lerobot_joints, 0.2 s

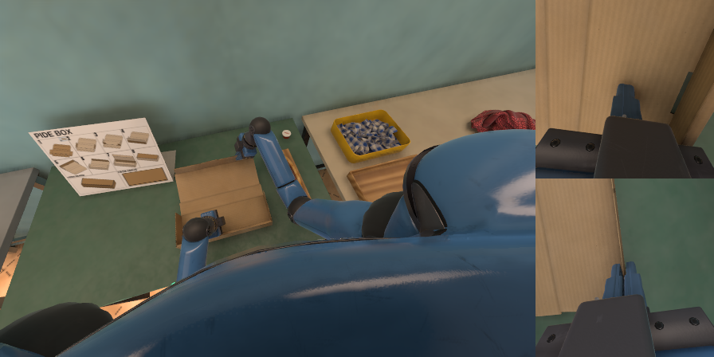R joints -10 20 97 21 -97 -76, 580 -42 108, 23 41 -88, 97 0 25, 6. L joints -20 -24 128 2 -82 -72, 347 111 16, 35 -16 -93, -94 1 -35, 0. Torso joints 662. Base. Camera 89 -20 769, 46 -15 -88, -31 -95 0
{"right_j1.pos": -10.3, "right_j2.pos": 19.7, "right_j3.pos": 96.6, "right_j4.pos": 21.4, "right_j5.pos": -97.1, "right_j6.pos": -76.5, "right_grip.pos": 7, "left_j1.pos": -20.1, "left_j2.pos": -23.9, "left_j3.pos": 128.3, "left_j4.pos": 1.7, "left_j5.pos": -82.3, "left_j6.pos": -72.0, "left_grip.pos": 0, "t1.pos": 661.8, "forward.pos": 0.0, "left.pos": 0.0, "turn_left.pos": 0.0}

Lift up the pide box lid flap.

{"right_j1.pos": -11.3, "right_j2.pos": 15.8, "right_j3.pos": 105.9, "right_j4.pos": 20.2, "right_j5.pos": -96.5, "right_j6.pos": -76.2, "right_grip.pos": 6, "left_j1.pos": -19.4, "left_j2.pos": -23.6, "left_j3.pos": 126.3, "left_j4.pos": 2.4, "left_j5.pos": -81.5, "left_j6.pos": -72.6, "left_grip.pos": 0, "t1.pos": 660.9, "forward.pos": 0.0, "left.pos": 0.0, "turn_left.pos": 0.0}
